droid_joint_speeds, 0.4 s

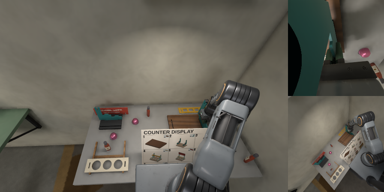R joints 33 55 91 0 34 -33, 473 -271 862, 0 0 -100, 0 -100 0, 5. Torso joints 592. Base. Camera 20 164 1620, 68 -2 -73, -3 -100 0

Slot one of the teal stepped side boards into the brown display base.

[0.00, 0.04, -0.02, 0.00, -0.03, 0.00, 1.00, 0.000, 0.000, 0.000, 0.000]
